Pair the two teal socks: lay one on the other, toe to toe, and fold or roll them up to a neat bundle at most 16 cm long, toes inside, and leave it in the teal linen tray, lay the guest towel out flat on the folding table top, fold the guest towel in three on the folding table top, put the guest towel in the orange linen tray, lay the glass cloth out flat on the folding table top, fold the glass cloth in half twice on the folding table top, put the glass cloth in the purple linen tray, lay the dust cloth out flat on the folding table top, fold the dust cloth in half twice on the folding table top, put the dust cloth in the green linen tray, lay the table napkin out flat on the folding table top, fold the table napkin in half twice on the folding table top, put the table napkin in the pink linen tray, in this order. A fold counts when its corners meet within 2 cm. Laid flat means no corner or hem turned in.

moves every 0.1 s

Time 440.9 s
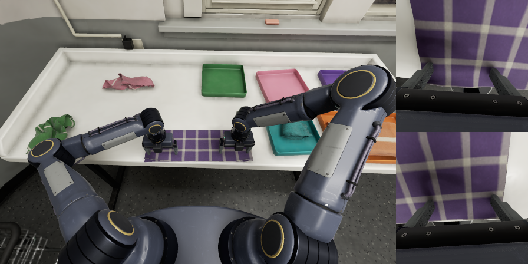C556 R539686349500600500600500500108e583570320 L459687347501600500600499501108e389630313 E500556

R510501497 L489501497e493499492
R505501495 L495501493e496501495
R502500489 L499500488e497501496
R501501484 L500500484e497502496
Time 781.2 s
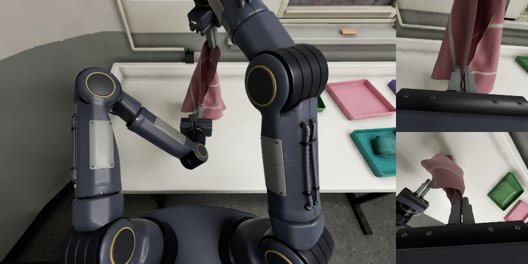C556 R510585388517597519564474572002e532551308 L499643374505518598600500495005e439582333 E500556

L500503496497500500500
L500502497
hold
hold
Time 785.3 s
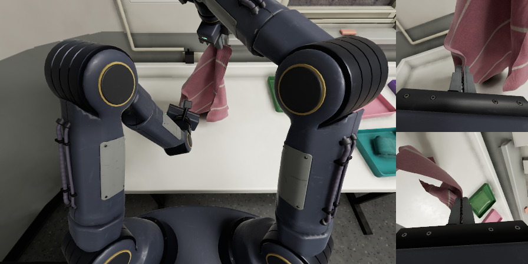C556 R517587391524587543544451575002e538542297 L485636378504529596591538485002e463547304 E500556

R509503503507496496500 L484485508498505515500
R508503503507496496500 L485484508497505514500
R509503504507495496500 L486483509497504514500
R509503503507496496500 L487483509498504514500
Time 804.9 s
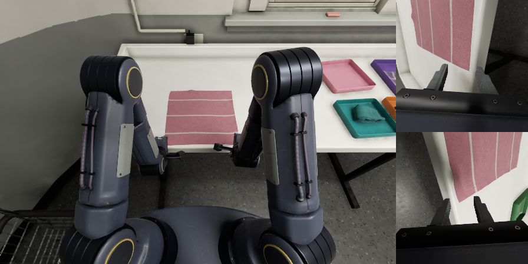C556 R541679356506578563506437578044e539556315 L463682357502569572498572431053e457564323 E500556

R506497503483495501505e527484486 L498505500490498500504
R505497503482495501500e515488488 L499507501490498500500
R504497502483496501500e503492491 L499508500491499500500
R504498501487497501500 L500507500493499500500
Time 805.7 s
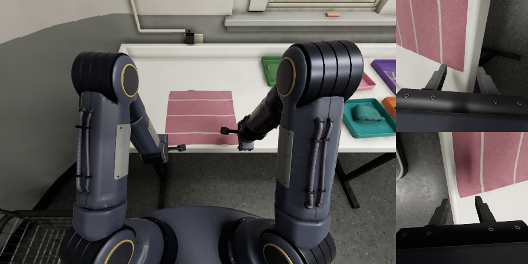C556 R544678358500594534499466594049e544550310 L463686357500581559501559419057e457561320 E500556

hold
R500500499
R500500499500500500497 L500500499500500500504
L500500499500500500497
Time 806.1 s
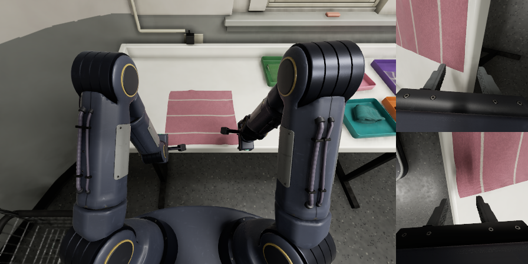C556 R544678358500594534499466594053e544550310 L463686357500581559501559419061e457561320 E500556

hold
hold
hold
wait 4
R499499498
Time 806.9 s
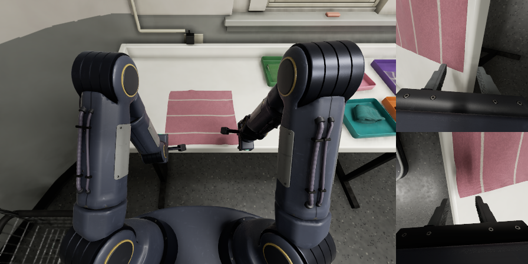C556 R544678358500594534499466594050e544550310 L463686357500581558501558419058e457561320 E500556

hold
R499500498
R499500498500500501500
R499500497499500501500
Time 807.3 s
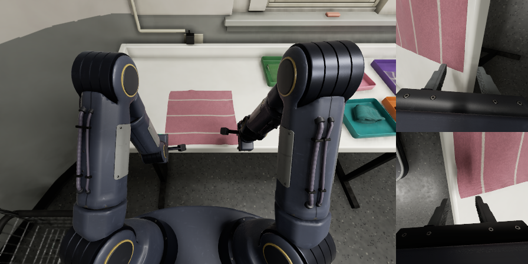C556 R544678357500594534499466594050e545550310 L463686357500581558501558419058e457561320 E500556

R499500497
R498500498
R497500498500500501500
R497500498500499502500e500501501
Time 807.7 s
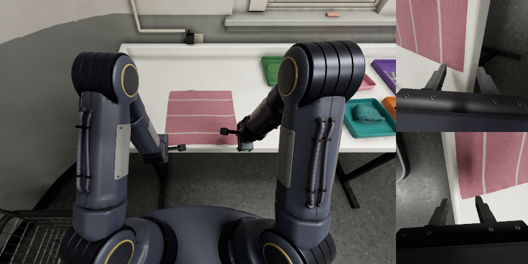C556 R543679357498594533500467594050e545550310 L463686357500581558501558419058e457561320 E500556

R497500497e500501501
R497500498500499502500e499501501
R496500498
R497500498500499502500e500501502
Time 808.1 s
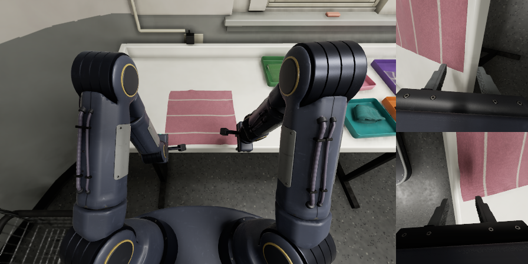C556 R542679356496594533500467594050e545550310 L463686357500581558501558419058e457561320 E500556

R497500499e500501502
R497500499501500501500e500501502
R497500499501500501500e501501501
R498499500501500501500e501501501
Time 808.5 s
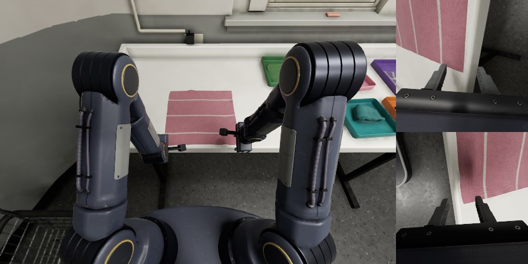C556 R541679356494594533500467594050e545550310 L463687357500581558501558419058e457561320 E500556

R498499500502499501500e502501501
R498499501e502501501
R499499501502500501500e502501501
R500499501502500500500e502501501
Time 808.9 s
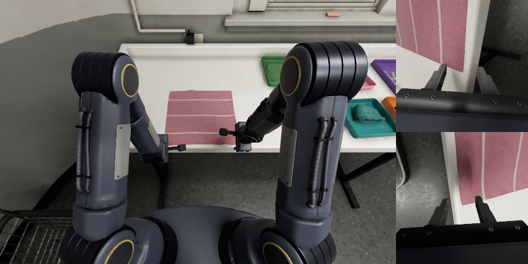C556 R540679357493593535500465594050e546550310 L463686357500581558501558419058e457561320 E500556

R501499501502500500500e503501501
R501499501e503501501
R501499501502500499500e502501501
R502499501e501501501
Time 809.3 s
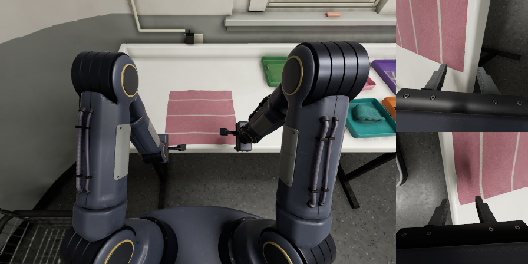C556 R540679358493592537500462593050e547550310 L463686357500581558501558419058e457561320 E500556

R503499500501501499500e501500501
R503499500501501498500e502500502
R503499500
R503500499501501498500
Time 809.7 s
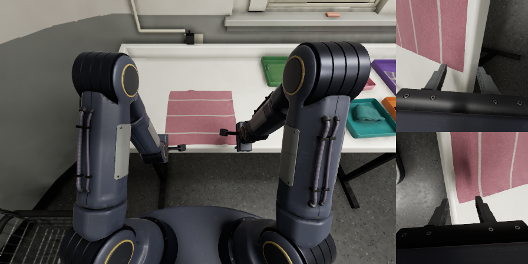C556 R542679358495592539500461592050e547550311 L463687357500581558501558419058e457561320 E500556

R504500499e500501500
R503500499500500498500e502501500
R503500499
R503499499500501499500
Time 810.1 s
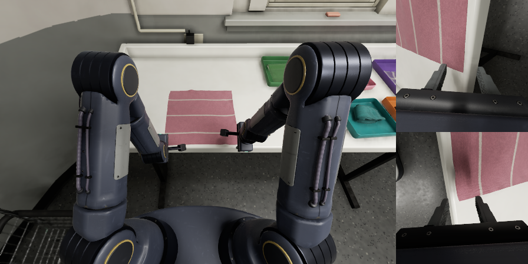C556 R543679358498592539499461592050e548550311 L463686357500581558501558419058e457561320 E500556

R503499498500501499500
R502500498e501500501
R501500498500500499500e502501502
R501500499e501501501
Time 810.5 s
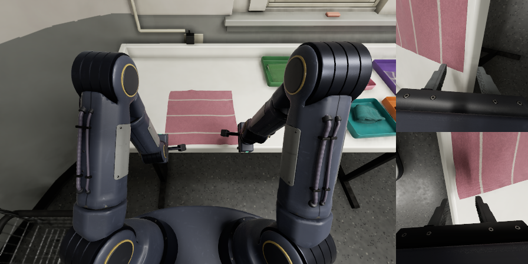C556 R544679358499592539500461592050e548550311 L463686357500581558501558419058e457561320 E500556

Re500501501
hold
R500499499
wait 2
R500499499
hold
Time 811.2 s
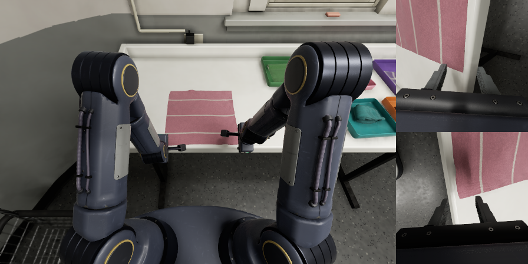C556 R544679358499592539500461592050e548551311 L463686357500581558501558419058e457561320 E500556

R500498499
R500497499
R500497499
hold
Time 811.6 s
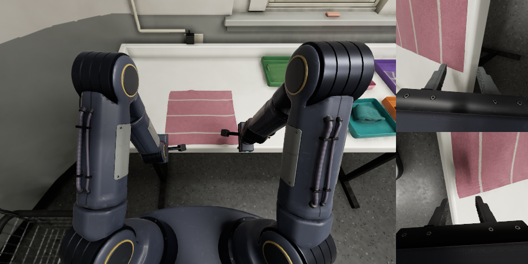C556 R544678358499592539500461592050e548550310 L463686357500581558501558419058e457561320 E500556

R500499499
hold
R500500498501500499505
R500503498503500499500 L499500499
R499507498506500500500
R500511499509500500500e523514515 L499501500
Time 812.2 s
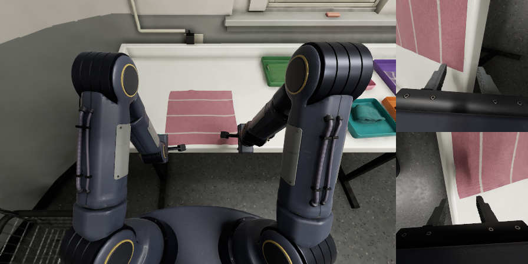C556 R544680357500590543500457590055e550551312 L463687357500581558501558419058e457561321 E500556

R500513499511500500503e523519519 L499502500
R499514499511500500500e518523521 L500504499
R498514499509500500500e512523520 L500505499
R499514500506500500500 L500506500
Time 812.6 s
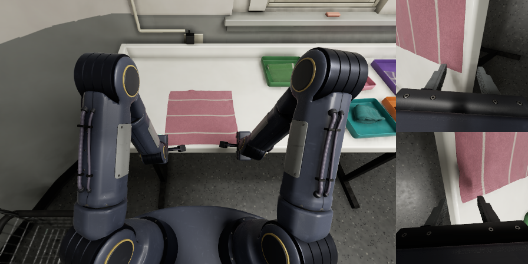C556 R544686357500583555500445583058e557560320 L462688357500581559501559419058e457563322 E500556

R500513500504500500500 L500507500
R500509501 L500506500
R500506500501500500500 L499504499
R500502500501500500500
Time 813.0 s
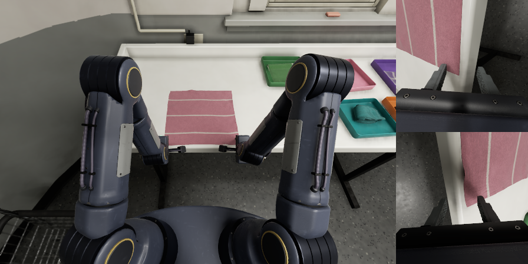C556 R544690358500581558500442581058e558565324 L462691358500581558501558419058e457565324 E500556

R500500499
hold
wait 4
R500501499
hold
